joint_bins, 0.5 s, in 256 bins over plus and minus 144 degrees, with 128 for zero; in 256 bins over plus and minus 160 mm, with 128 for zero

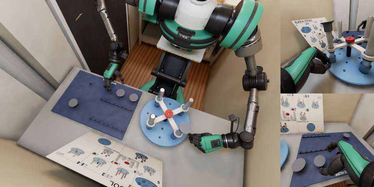R joints 57 94 -87 138 14 -39 119, 396 -250 85, 22 45 -86, 90 -43 0, 70, tips 15 5 124, 24 90 125, 7 89 125, -10 41 66, -21 40 59. L joints 18 45 -9 89 101 -68 -36, 481 231 81, -13 -54 -83, -74 61 -28, 0, tips 16 -45 123, 23 -51 125, 6 -48 124, -10 -43 56, -22 -42 51. Torso joints 277. Base. Camera 715 36 804, -42 -17 -89, -43 90 2

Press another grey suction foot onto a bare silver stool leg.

126 123 126 125 122 127 132 185 128 128 128 128 128 128 128 128 128 128 128 128 128 128 128 128 128 128 128 128 128 128 0 128 128 128 128 128 128 128 128 128 128 128 128 128 128 128 128 128 128 128
